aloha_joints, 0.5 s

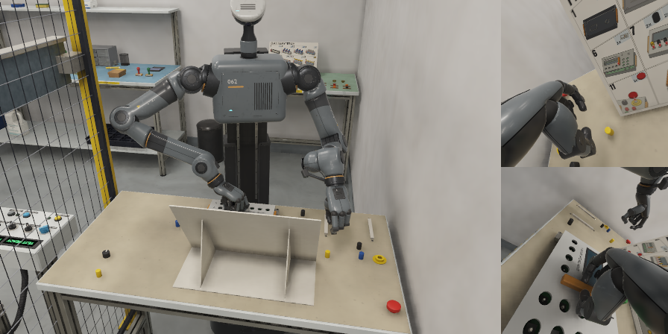R joints 21 67 -74 131 23 -31 20, 346 -73 36, 2 6 -100, 43 90 6, 2, tips 17 32 107, 25 56 108, 6 45 63, -14 42 57. L joints 10 26 -21 109 8 -76 35, 574 224 113, 0 0 -100, -100 -9 0, 17, tips 17 -23 107, 26 -69 109, 6 -44 75, -13 -40 67. Torso joints 746. Camera 1590 -120 863, -89 7 -45, 8 100 0
[0.175, 0.451, -0.361, 1.897, 0.143, -1.329, 0.609, 0.17, 0.017, -0.023, 0.107, 0.026, -0.069, 0.109, 0.006, -0.044, 0.075, -0.013, -0.040, 0.067, 0.359, 1.172, -1.297, 2.290, 0.408, -0.541, 0.345, 0.02, 0.017, 0.032, 0.107, 0.025, 0.056, 0.108, 0.006, 0.045, 0.063, -0.014, 0.042, 0.057, 0.746]

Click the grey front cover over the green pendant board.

[0.179, 0.451, -0.360, 1.893, 0.146, -1.330, 0.608, 0.18, 0.017, -0.023, 0.107, 0.026, -0.069, 0.109, 0.006, -0.043, 0.075, -0.013, -0.040, 0.066, 0.352, 1.159, -1.301, 2.269, 0.403, -0.534, 0.341, 0.00, 0.020, 0.050, 0.098, 0.024, 0.040, 0.098, 0.006, 0.045, 0.063, -0.013, 0.042, 0.057, 0.745]
